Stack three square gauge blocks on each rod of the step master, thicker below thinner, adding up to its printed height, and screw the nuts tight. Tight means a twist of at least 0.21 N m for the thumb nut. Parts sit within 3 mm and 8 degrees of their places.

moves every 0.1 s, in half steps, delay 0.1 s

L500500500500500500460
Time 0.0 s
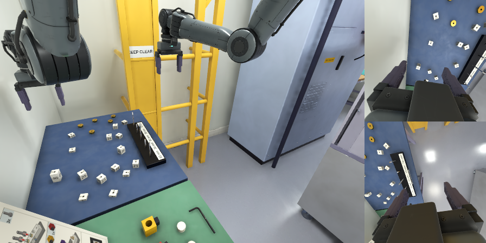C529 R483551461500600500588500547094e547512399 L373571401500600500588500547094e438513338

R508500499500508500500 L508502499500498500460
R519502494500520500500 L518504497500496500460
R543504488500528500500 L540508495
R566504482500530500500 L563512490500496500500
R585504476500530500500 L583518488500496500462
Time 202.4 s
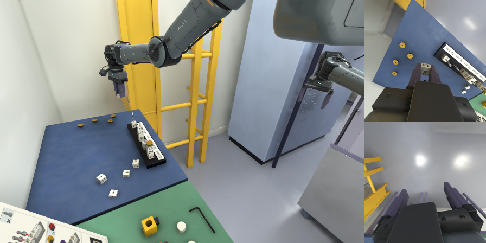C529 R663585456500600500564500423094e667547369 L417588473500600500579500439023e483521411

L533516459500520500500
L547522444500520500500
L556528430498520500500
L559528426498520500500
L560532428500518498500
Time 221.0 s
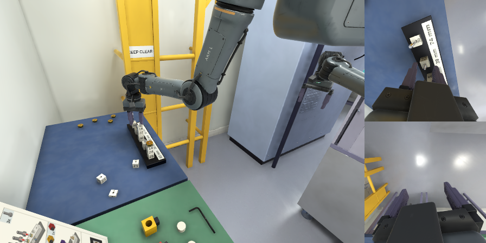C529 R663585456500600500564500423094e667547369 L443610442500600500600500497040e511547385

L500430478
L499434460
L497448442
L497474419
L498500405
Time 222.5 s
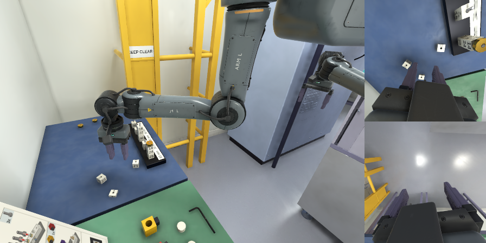C529 R663585455500600500564500423094e667547369 L441612372500600501600500496040e531551366

L497534417
L497532429
L498530447
L499528464
L500524480e491500506
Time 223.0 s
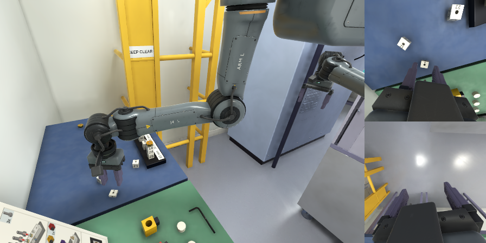C529 R663585455500600500564500423094e667547369 L441621354500600500600500496040e529551368

L501516494e493498507
L498508500
hold
hold
hold
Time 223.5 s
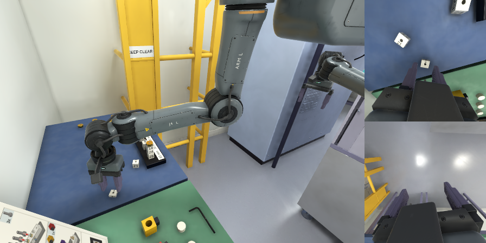C529 R663585455500600500564500423094e667547369 L440623353500600500600500496040e527551369

R500500500
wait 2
L502510500
L502520500
L500526502
L498528500
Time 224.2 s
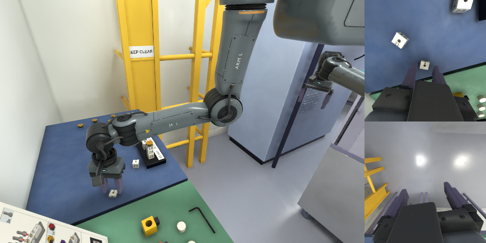C529 R663585455500600500564500423094e667547369 L441627353500600500600500496040e527551369

L500522500
L500512500
L500506500
hold
hold
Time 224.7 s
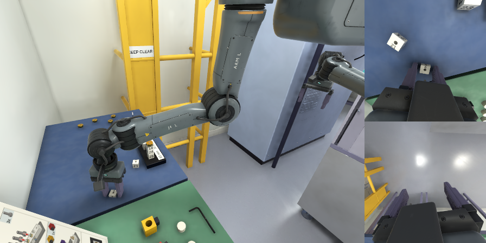C529 R663585455500600500564500423094e667547369 L441630353500600500600500496040e526551370

hold
hold
L500500500500500500460
hold
hold
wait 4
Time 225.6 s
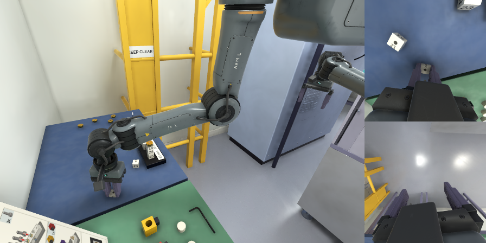C529 R663585455500600500564500423094e667547369 L441630353500600500600500496023e526551370

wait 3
L500492500500502500500
L500480500500504500500
L500464512500510500500
L502446530500520500500
L502440553500526500500
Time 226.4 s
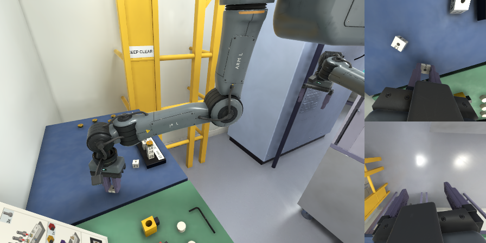C529 R663585455500600500564500423094e667547369 L441622356500600500599500487023e529551368

L502444575500526500500
L501454591500526498500
L502462597502526498500
L500466600502526500500
L501470602502526500500
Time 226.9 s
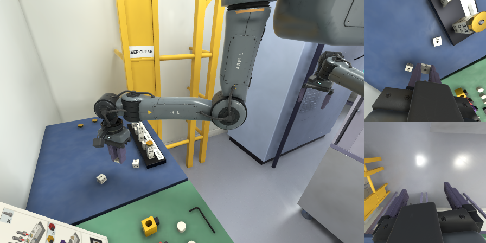C529 R663585455500600500564500423094e667547369 L441610381500600500593500463023e530551365

L503472601500526500500
L503470601500524500500
L502470599502526500500
L501470602502526500500
L503472601500526500500
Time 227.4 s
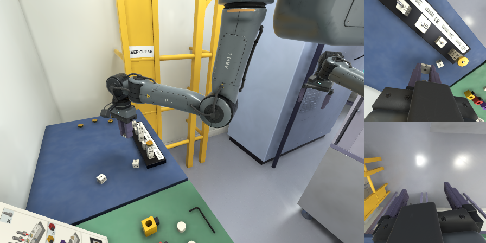C529 R663585455500600500564500423094e667547369 L442601409500600500581500441023e522551368

L501472602500526500500
L502478599502526500500
L502492595502526500500
L503512581502526500500
L502530563500526500500
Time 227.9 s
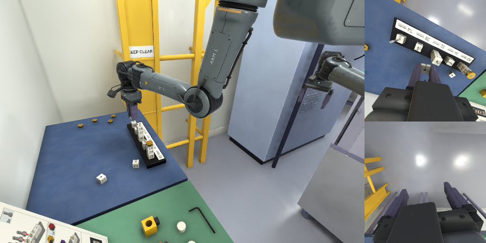C529 R663585456500600500564500423094e667547369 L443598436500600500563500422023e513548379

L501544540500526500500
L500546520502526500500
L501538508502520500500
L500524502
L500512500500502502500
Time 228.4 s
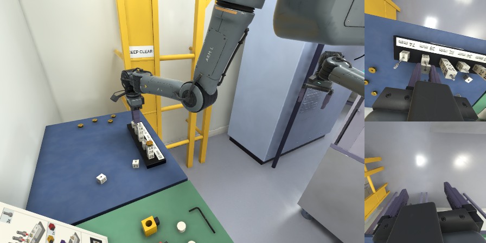C529 R663585455500600500564500423094e667547369 L443609442500600500547500412023e511547382

hold
L500502500
hold
hold
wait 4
L500504498
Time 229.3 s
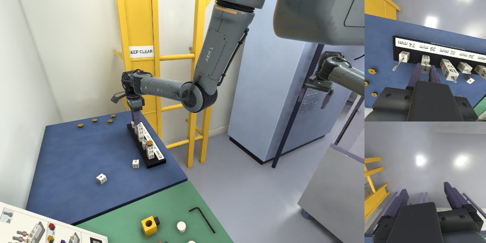C529 R663585455500600500564500423094e667547369 L443609442500600500547500412023e511547382

L500508498
L500510500
L500510500
L500510500
L500512500
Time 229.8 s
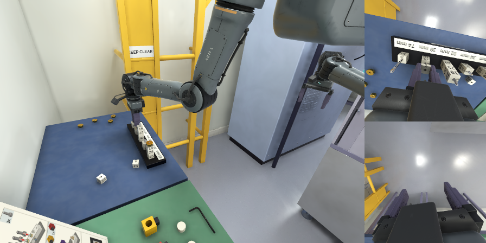C529 R663585455500600500564500423094e667547369 L443612442500600500547500412023e510547382

L500512500
L500510500
L500510500
L500510500
L500510500
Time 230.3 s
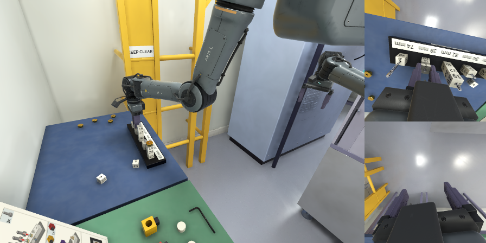C529 R663585455500600500564500423094e667547369 L443615442500600500547500412023e510547382

L500510500
L500510500
hold
hold
L500500500500500500517
hold
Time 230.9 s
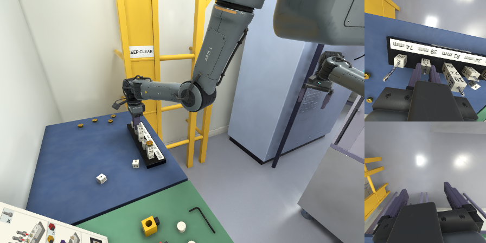C529 R663585455500600500564500423094e667547369 L443617442500600500547500412023e510547383

hold
hold
hold
hold
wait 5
Le491500496
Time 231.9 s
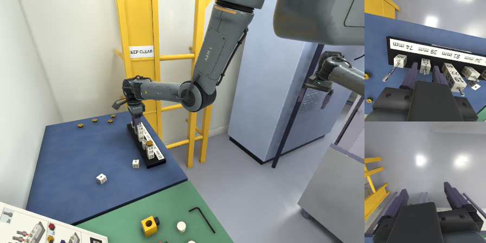C529 R663585455500600500564500423094e667547369 L443617442500600500547500412040e510547383

L498500500
Le484498493
Le480496493
Le479496496
Le477494496
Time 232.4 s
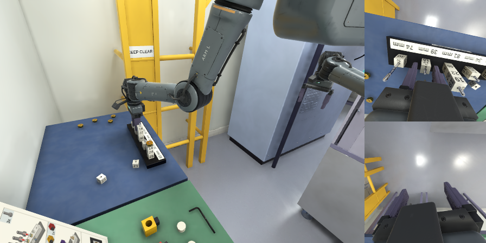C529 R663585455500600500564500423094e667547369 L443617442499600500547500412040e505546381

Le477492496
L500494500e482494499
L502482500e497498505
L500472500
L500470500
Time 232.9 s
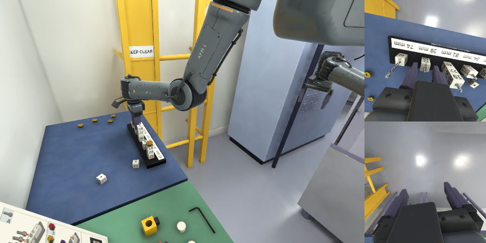C529 R663585455500600500564500423094e667547369 L443614442499600500547500412040e503545381

L500476500500494498500
L500490500500480498500
L500498500500458500500
L500500500500430500500
L502500500500414500500
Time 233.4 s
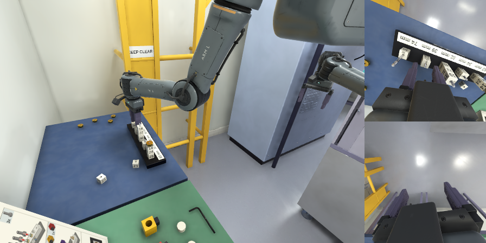C529 R663585455500600500564500423094e667547369 L443611442500600500573500432040e506546382

L500500500500410500500
L500500500498410500500
L500500500498410500500
L500500500500412500500
L500500500500412500500
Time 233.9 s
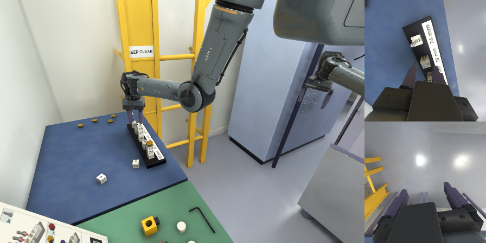C529 R663585455500600500564500423094e667547369 L443610442501600500599499512040e510547382

L500500500500420502500
L500500500500442502500
L502496500500460500500
L500484500500468500500
L500466498500472500500
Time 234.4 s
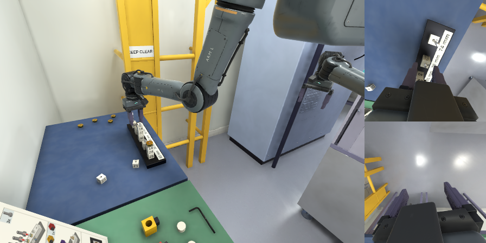C529 R663585455500600500564500423094e667547369 L443609442500600500578500562040e511547382

L502446489500472500500
L504438479500470500500
L506444464498470498500
L510462445498470498500
L513484426500470500500e535512459
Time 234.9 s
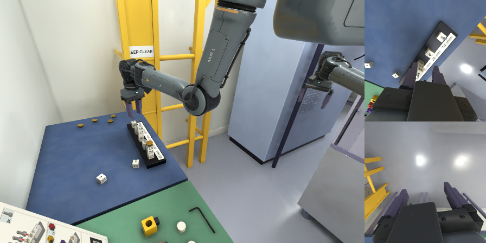C529 R663585456500600500564500423094e667547369 L444594434500600500557500582040e514549376

L516508414500470500500e547512457
L518526409500470500500
L516534410500470500500
L516540410498470498500
L516542414498470500500
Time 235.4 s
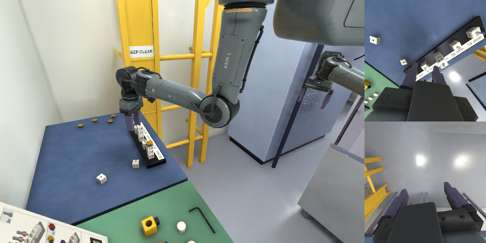C529 R663585455500600500564500423094e667547369 L449601409500600500531500595040e527551365

L515546418500468500500
L515548426500470500500
L511546441500470500500
L508544458498470500500
L505540475498470500500
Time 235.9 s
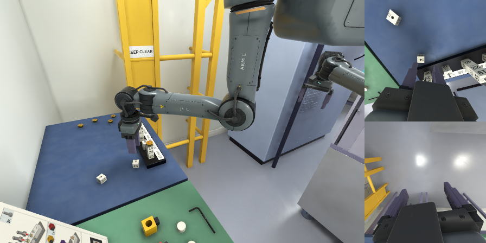C529 R663585455500600500564500423094e667547369 L452614390500600500501500600040e538551363

L501532486500476500500
L499522494500488500500
L500512498
L500504500
L500502502
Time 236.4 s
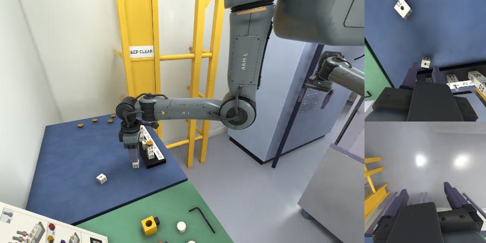C529 R663585455500600500564500423094e667547369 L452619388500600500490500600040e538551365

hold
hold
hold
L500512500
L500526500
L500532500
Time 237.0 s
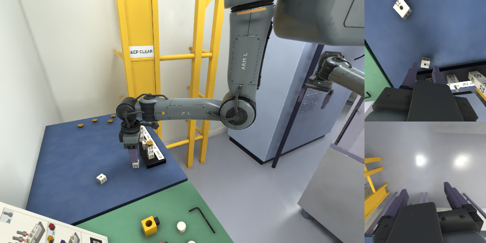C529 R663585455500600500564500423094e667547369 L452622388500600500490500600040e538551366

L500534500
L500526500
L500516500
hold
L500502500
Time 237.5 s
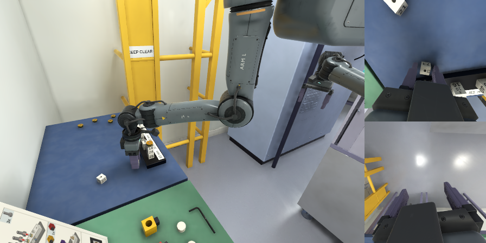C529 R663585455500600500564500423094e667547369 L452628389500600500490500600040e537551368

hold
hold
hold
L500500500500498500460
hold
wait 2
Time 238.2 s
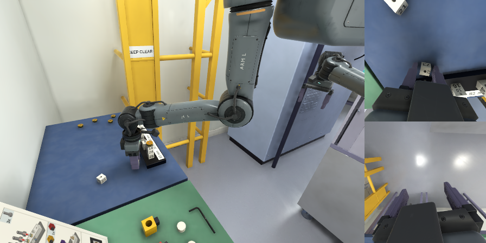C529 R663585455500600500564500423094e667547369 L452629389500600500489500599040e537551368

hold
hold
hold
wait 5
L500492500
L500480500
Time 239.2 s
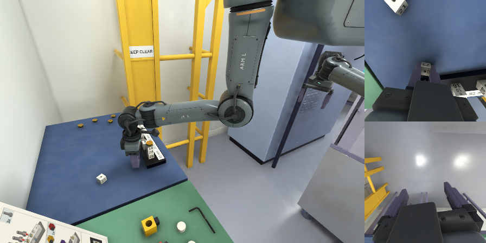C529 R663585455500600500564500423094e667547369 L453628389500600500489500599023e537551368

L498460502500496500500
L497434507500492500500
L495420515500490500500
L493418528500490500500
L488424543500490500500
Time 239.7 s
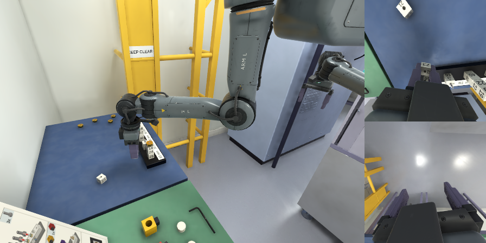C529 R663585455500600500564500423094e667547369 L452612391500600500483500599023e536551362

L484436558500490498500
L481452571500490498500
L477466584502490500500
L477478594502488500500
L476486598500488500500
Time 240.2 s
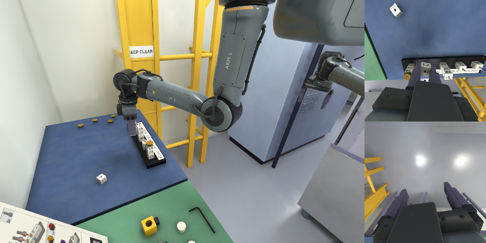C529 R663585455500600500564500423094e667547369 L447598410500600500473500596023e520551364

L474488599500490500500
L474488601502490500500
L474490601502490502500
L473492597500490502500
L476494590500490500500
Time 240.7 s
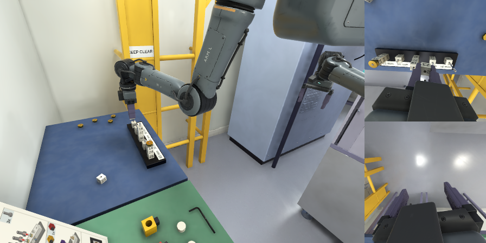C529 R663585455500600500564500423094e667547369 L440596438500600500463500593023e505546382

L480498579502490500500
L486504564502490502500
L488512547500490502500
L493516530500492500500
L496514513
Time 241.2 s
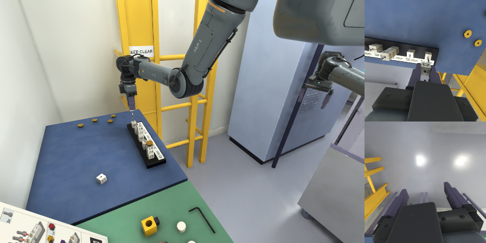C529 R663585455500600500564500423094e667547369 L435597456500600500455500589023e500540397

L498512502
hold
hold
hold
hold
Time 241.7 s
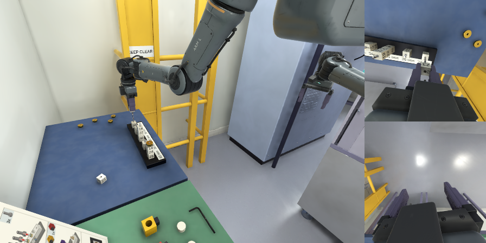C529 R663585455500600500564500423094e667547369 L435599457500600500454500589023e500539397

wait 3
L500500500
L502504502
L502508502
L500508500
L500510500
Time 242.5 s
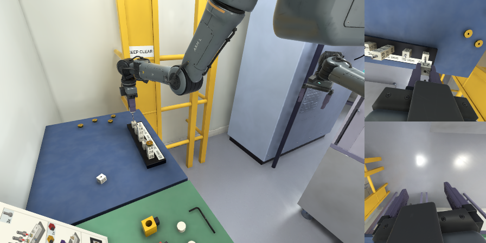C529 R663585455500600500564500423094e667547369 L435600457500600500454500589023e500540398

L500512500
L500508500
L500502500
hold
hold
L500512500
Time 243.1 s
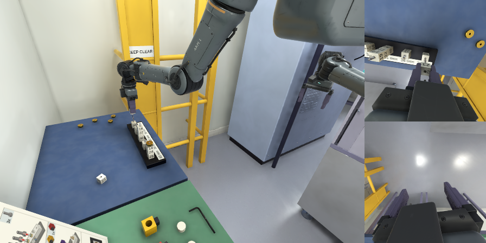C529 R663585455500600500564500423094e667547369 L435602457500600500454500589023e501539398

L500526500
L500538500
L500544500
L500540500
L500530502
